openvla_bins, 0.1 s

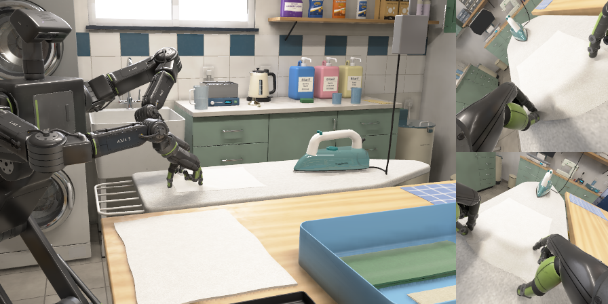R -134 97 1438, -9 88 47, 96 -5 29, 56, tips 15 -1 124, 15 96 125, 7 44 74, -9 40 66, -21 39 59. L -171 62 1610, -1 96 27, -95 7 -30, 0, tips 15 -37 125, 17 -50 125, 6 -45 63, -10 -43 56, -22 -42 51. Camera 462, 1 -97 -24

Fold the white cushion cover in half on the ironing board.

129 128 128 128 128 128 148 128 128 128 128 128 128 128 128 128 128 128 128 128 128 128 128 128 128 128 128 128 1 128 128 128 128 128 128 128 128 128 128 128 128 128 128 128
